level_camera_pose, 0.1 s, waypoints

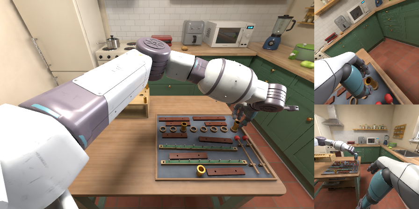R 585 217 -250, -47 83 30, 33 -15 93, 119, tips 21 -13 152, 30 130 154, 6 130 155. L 439 481 480, 0 100 0, -14 0 -99, 36, tips 22 -29 153, 34 -86 155, 9 -86 154. Base. Head 40 38. Camera 1370, 0 61 79, 100 0 0
R646554188453583530533485593119t500500500i500500500m500500500 L610620370500600500486500401036t500500500i500500500m500500500 B500500500 E500500

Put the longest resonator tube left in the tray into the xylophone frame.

R646554188454583530533485593119 L610624370500600500485500401037t499500500 E496500
